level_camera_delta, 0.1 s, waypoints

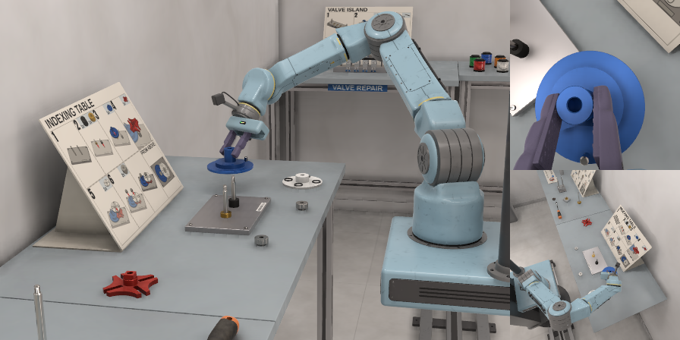R -79 484 1851, -47 70 -54, -75 0 66, 27. Base. Camera 1387, -1 28 96, 100 2 0

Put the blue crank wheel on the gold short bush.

R501466451500562500491 B500500500
